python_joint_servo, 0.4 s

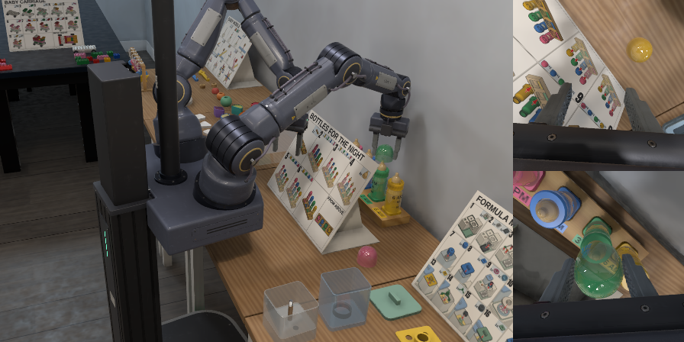R joints -13 67 -8 50 -14 68 -21, 644 -103 191, 0 0 -100, 60 -80 0, 55. L joints -18 40 14 115 -39 44 -78, 367 36 204, -1 0 -100, -64 77 1, 62. Torso joints 594. Base. Camera -496 -1266 954, 44 76 -47, 87 -49 3
right.servo_j([-0.228, 1.165, -0.132, 0.869, -0.239, 1.180, -0.368])
right.gripper.move(0.055)
left.servo_j([-0.314, 0.693, 0.242, 2.007, -0.683, 0.771, -1.355])
left.gripper.move(0.062)
torso.move(0.594)
base.move(0.000, 0.000, 0.000)

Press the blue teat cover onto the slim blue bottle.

right.servo_j([-0.228, 1.164, -0.132, 0.871, -0.239, 1.180, -0.367])
right.gripper.move(0.047)
left.servo_j([-0.331, 0.800, 0.171, 2.019, -0.773, 0.647, -1.284])
